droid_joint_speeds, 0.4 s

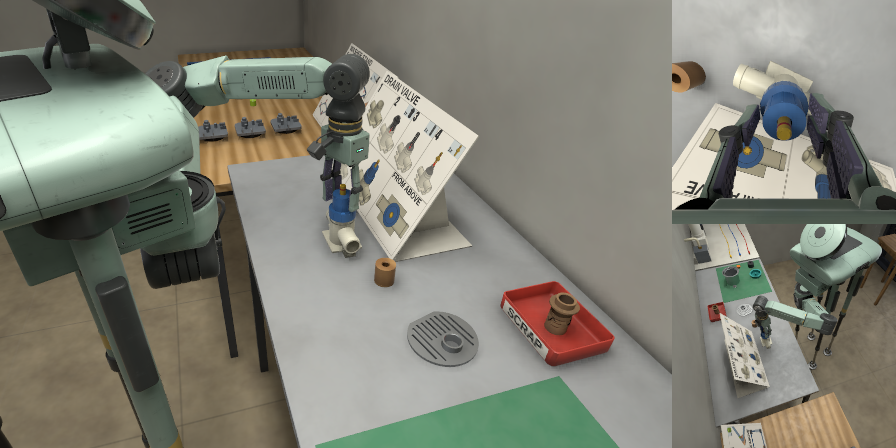R joints -72 111 66 122 59 98 119, 578 28 114, 0 0 -100, -8 100 0, 53. Torso joints 583. Base. Camera 58 -619 611, 51 65 -56, 80 -60 2

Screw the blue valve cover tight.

[-0.03, 0.06, 0.02, -0.01, -0.04, -0.05, -2.02, 0.56, -0.001, 0.000, 0.000, 0.000]
